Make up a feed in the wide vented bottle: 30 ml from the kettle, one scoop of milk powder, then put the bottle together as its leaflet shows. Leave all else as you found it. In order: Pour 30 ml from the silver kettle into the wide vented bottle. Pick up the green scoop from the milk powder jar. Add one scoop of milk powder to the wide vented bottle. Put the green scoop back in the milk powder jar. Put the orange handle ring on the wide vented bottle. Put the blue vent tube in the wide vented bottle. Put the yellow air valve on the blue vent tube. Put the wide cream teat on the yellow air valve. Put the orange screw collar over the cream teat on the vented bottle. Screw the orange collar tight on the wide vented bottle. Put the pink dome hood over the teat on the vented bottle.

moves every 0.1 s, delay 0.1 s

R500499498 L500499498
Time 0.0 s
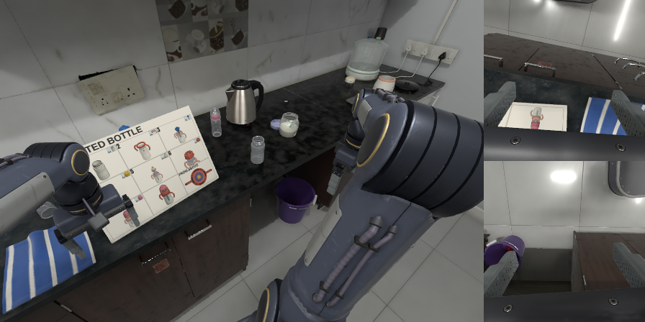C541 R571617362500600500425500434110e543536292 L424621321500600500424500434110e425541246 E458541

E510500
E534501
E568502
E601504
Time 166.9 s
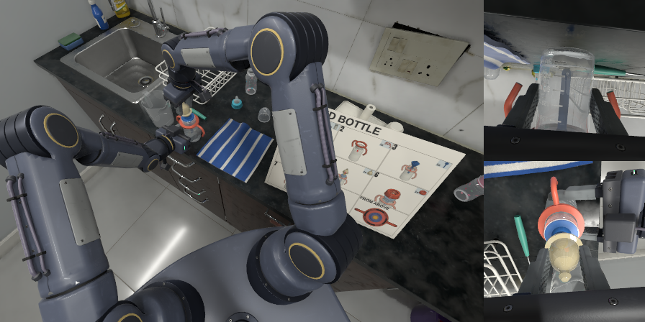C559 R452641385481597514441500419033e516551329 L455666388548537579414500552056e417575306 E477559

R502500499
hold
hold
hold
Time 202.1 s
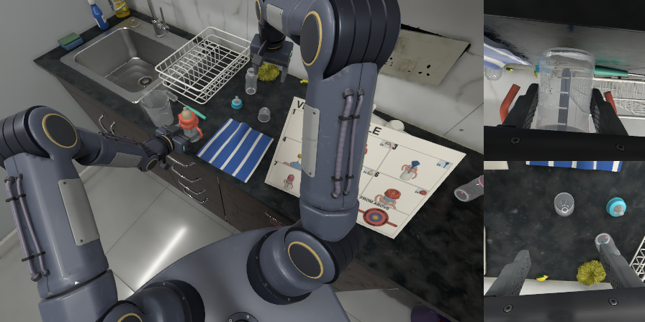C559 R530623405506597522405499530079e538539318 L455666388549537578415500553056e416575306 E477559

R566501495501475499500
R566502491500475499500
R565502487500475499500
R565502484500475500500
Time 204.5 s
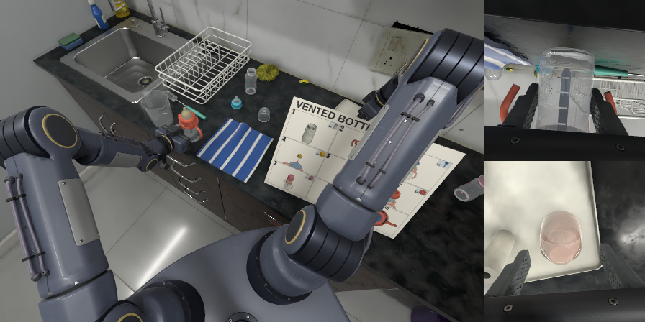C559 R604659387486597520419500441079e576556324 L455666388549537578415500553056e416575306 E477559

R499520503
R499526505
R498524505
R498518503
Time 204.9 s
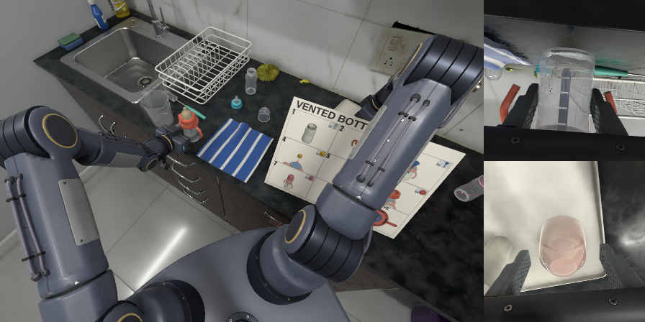C559 R603668389485597519420500441079e578562328 L455666388549538578415500553056e416575306 E477559

R499509501501500500497
R499503499500500500496
R499500499500500500508
R499498499500500500497
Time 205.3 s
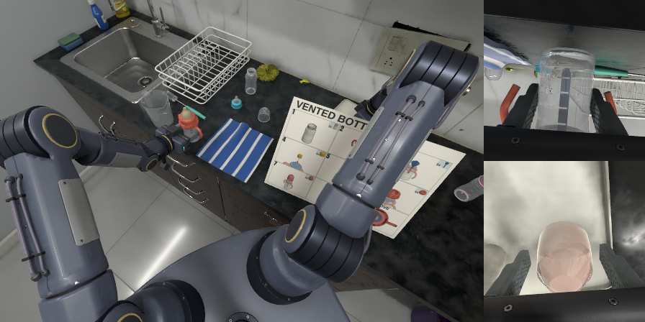C559 R603672390485597520419500441075e578564329 L455666388549537578415500553056e416575306 E477559

R500499499500500500497
hold
hold
R499498498500500500497
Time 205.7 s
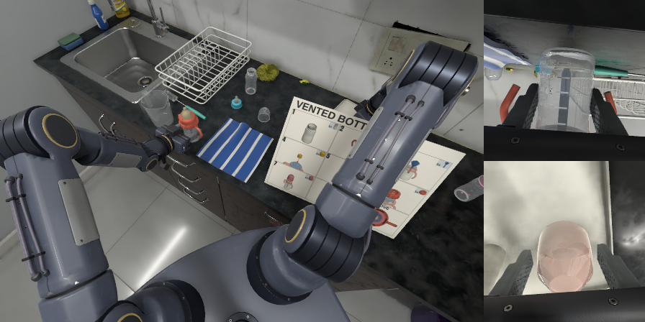C559 R603672390485597519420500441072e578564329 L455666388549537578415500553056e416575306 E477559

hold
R499499499501500499497
R500499499
R500499499500500500497
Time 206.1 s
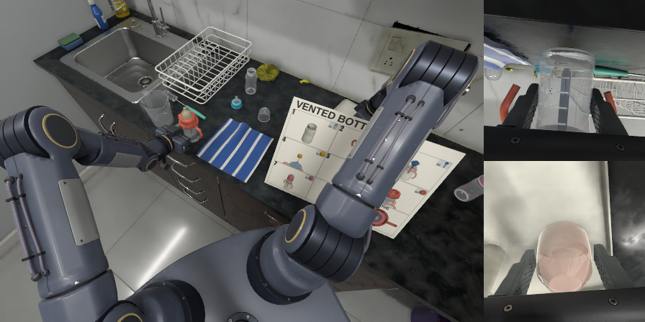C559 R603672390486597520420501441066e578563329 L455666388549537578415500553056e416575306 E477559

hold
R500499499500500500497
hold
R499498499500500500497
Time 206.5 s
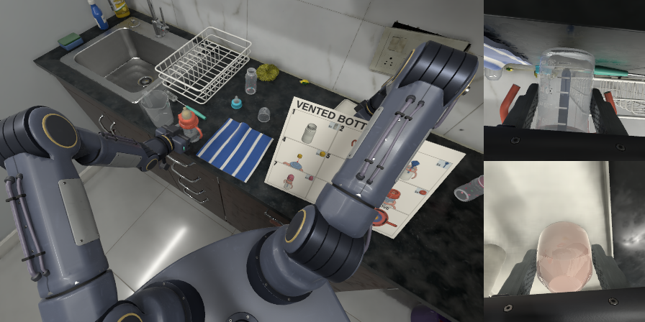C559 R603672390486597520420500441061e578564329 L455666388549537578415500553056e416575306 E477559

hold
hold
R500497498
R500484498
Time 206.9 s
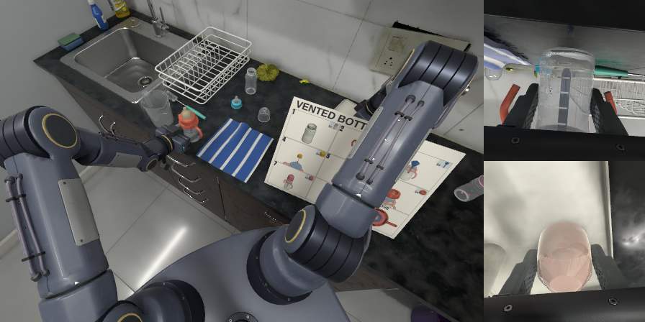C559 R603672390486597520420500441060e578564329 L455666388549537578415500553056e416575306 E477559

R499468500
R493452505
R488443509
R485437511
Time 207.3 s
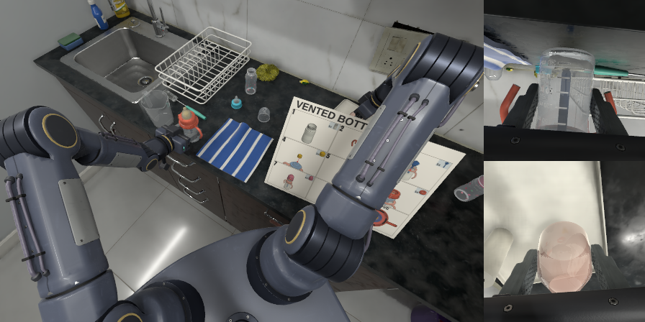C559 R601657392486597520419500441060e574555324 L455666388549537578415500553056e415575306 E477559

R484438511500499500500
R480441512
R474449511500499500500
R463461510500498500500
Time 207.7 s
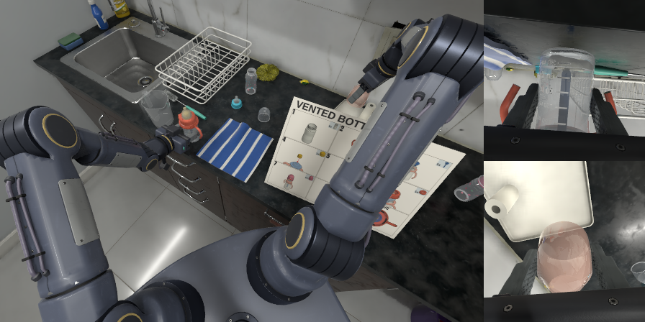C559 R594632397486597520420500440060e568547319 L455666388549537578415500553056e416575306 E477559

R451471510500496500500
R439482510500495500500
R433489510500495500500
R432493508500495501500
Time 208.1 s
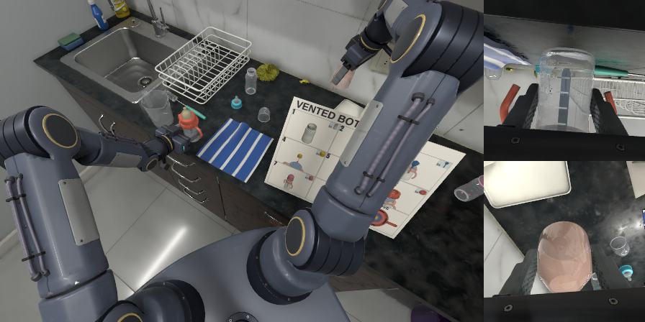C559 R572621402485597519423501436060e561543318 L455666388549537578415500553056e416575306 E477559

R429494507500495501500
R431495505500495500500
R432496502500495500500
R431498498500495500500e475498505
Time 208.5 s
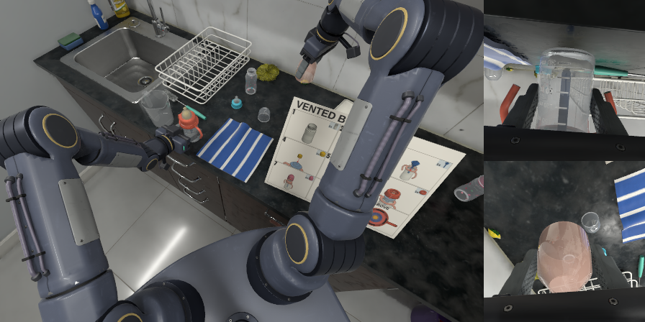C559 R547619405483597518428500431060e554542319 L455666388549537578415500553056e416575306 E477559

R432500494500495500500e474498504
R434501489500496500500
R431503485500496501500
R431504482501495501500
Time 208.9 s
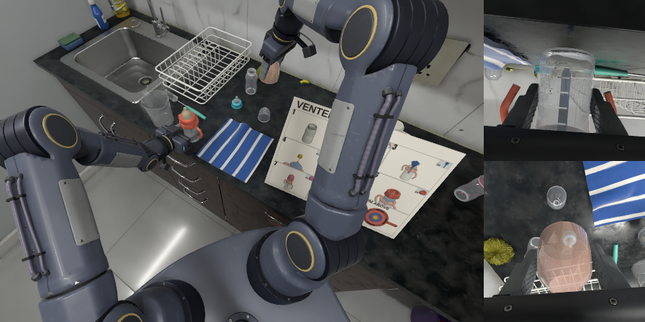C559 R518620404483597516433500426060e544541320 L455666388549537578415500553056e416575306 E477559

R433506480501495500500
R431506478500496500500
R434506478500496500500
R433507478500495501500
